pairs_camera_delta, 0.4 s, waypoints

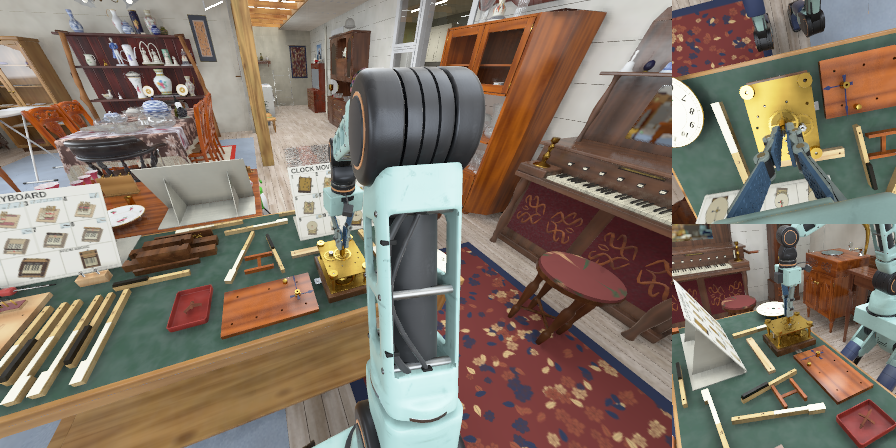R 19 56 696, 0 81 58, -93 22 -30, 9. Base. Camera 602, 0 -81 -58

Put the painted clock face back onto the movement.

rotation rx=-0.1 ry=+0.2 rz=+0.5 grip=+19 | base forward=-1 left=+0 turn_left=+0.0
